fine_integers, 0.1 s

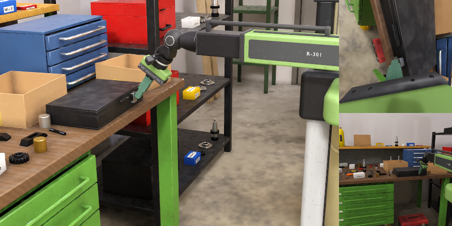R -4 -803 53, 2 -57 -82, 2 -82 57, 0. Camera 1653 73 606, -86 -39 -32, -41 91 -3
-354,-80257,5314,25350,382,131,0

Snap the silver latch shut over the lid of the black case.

-379,-78000,5441,25314,375,150,41
